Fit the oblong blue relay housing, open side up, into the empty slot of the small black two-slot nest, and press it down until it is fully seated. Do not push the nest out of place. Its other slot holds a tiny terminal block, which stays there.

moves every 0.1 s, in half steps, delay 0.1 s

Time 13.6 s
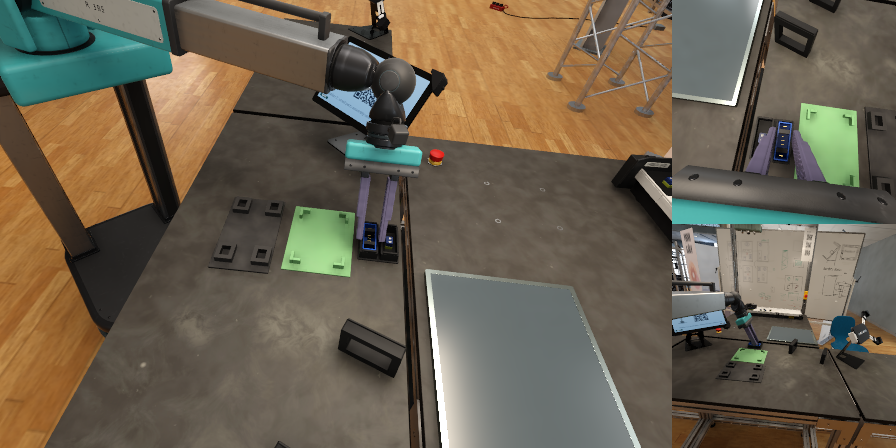C545 R526629374496591458400500509030e505565413

R489434507
R478420511
R469424517
R465436518
R471456517
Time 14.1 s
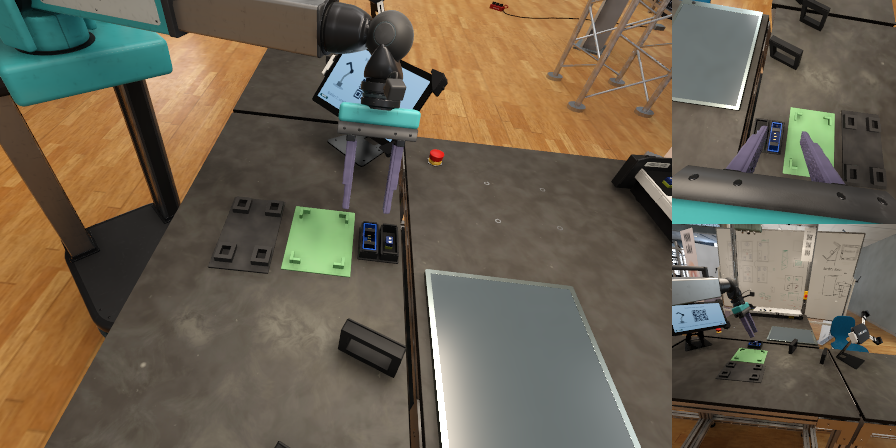C545 R521611377497591458400500509060e501551416

R480472511
R491486504
hold
hold
hold
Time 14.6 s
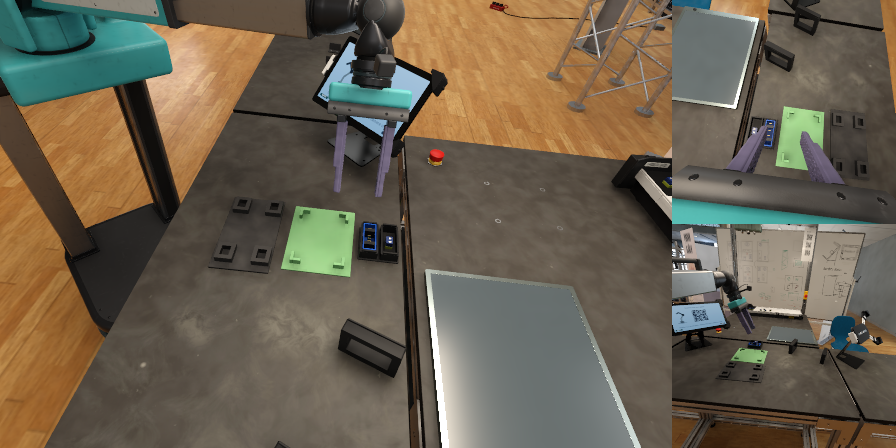C545 R517606379497591458400500509060e496545418

hold
hold
hold
hold
hold
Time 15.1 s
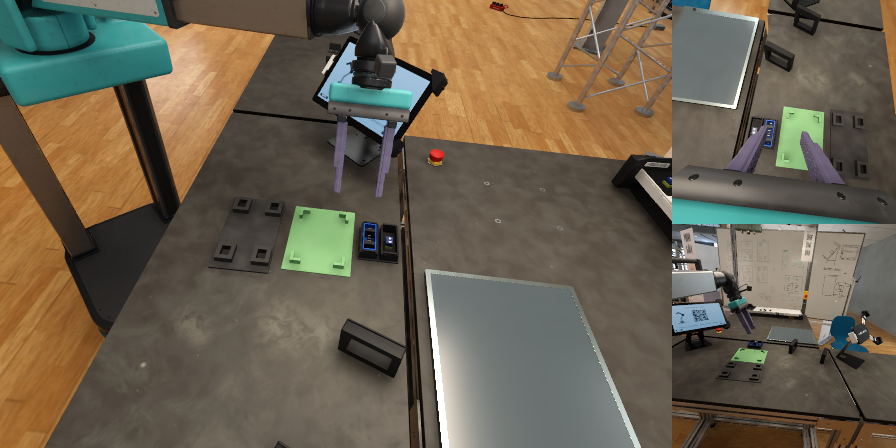C545 R517606379496591458400500509060e496545418

done
